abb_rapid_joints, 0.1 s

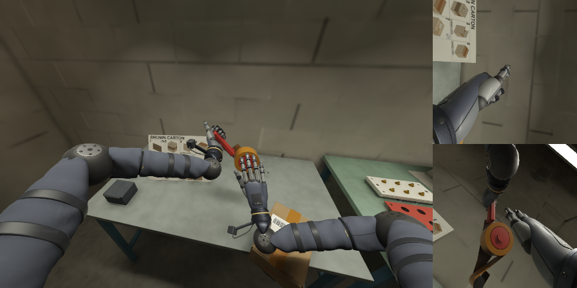R joints 59 44 -107 113 -64 -91 101, 558 -158 1085, 97 -14 -21, 24 21 95, 29, tips 55 104 75, 27 143 97, 5 153 102, -17 145 98, -39 120 89. L joints 93 10 -115 85 -16 -67 -108, 702 -67 1257, 61 -60 52, -79 -44 43, 0, tips 65 -95 80, 22 -48 76, 5 -44 72, -12 -43 71, -29 -48 75. Torso joints 803. Base. Head -3 34. Camera 140 -5 1533, 83 -4 -56, -5 -100 0
T_ROB_R: MoveAbsJ [59.2,44.0,-107.3,112.5,-64.4,-90.6,101.1], vmax, fine, tool0;
T_ROB_R: g_MoveTo 29.4;
T_ROB_R: Set_thumb [55.5,103.8,74.6];
T_ROB_R: Set_index [26.6,143.3,96.8];
T_ROB_R: Set_middle [4.6,153.0,102.0];
T_ROB_R: Set_ring [-17.4,144.9,97.6];
T_ROB_R: Set_little [-39.4,120.1,88.8];
T_ROB_L: MoveAbsJ [93.2,9.6,-114.6,84.7,-15.6,-67.4,-108.5], vmax, fine, tool0;
T_ROB_L: g_MoveTo 0.0;
T_ROB_L: Set_thumb [64.7,-95.4,79.7];
T_ROB_L: Set_index [21.9,-48.1,76.1];
T_ROB_L: Set_middle [4.8,-43.9,72.5];
T_ROB_L: Set_ring [-11.7,-43.3,71.4];
T_ROB_L: Set_little [-29.1,-48.2,74.9];
Set_torso [802.9];
Set_base [0.0,0.0,0.0];
Set_head [-3.1,33.9];

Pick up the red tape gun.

T_ROB_R: MoveAbsJ [59.1,43.9,-107.3,112.5,-64.4,-90.6,100.9], vmax, fine, tool0;
T_ROB_R: g_MoveTo 29.8;
T_ROB_R: Set_thumb [55.5,104.3,74.9];
T_ROB_R: Set_index [26.5,143.4,96.7];
T_ROB_R: Set_middle [4.7,153.0,102.1];
T_ROB_R: Set_ring [-17.5,145.0,97.4];
T_ROB_R: Set_little [-39.9,122.2,85.8];
T_ROB_L: MoveAbsJ [93.2,9.7,-114.2,85.0,-15.2,-67.4,-108.3], vmax, fine, tool0;
T_ROB_L: Set_thumb [63.8,-95.6,79.4];
T_ROB_L: Set_index [22.0,-47.8,72.7];
T_ROB_L: Set_middle [4.8,-44.2,67.8];
T_ROB_L: Set_ring [-11.8,-43.5,69.4];
T_ROB_L: Set_little [-29.0,-47.8,74.4];
Set_base [0.2,0.0,0.2];
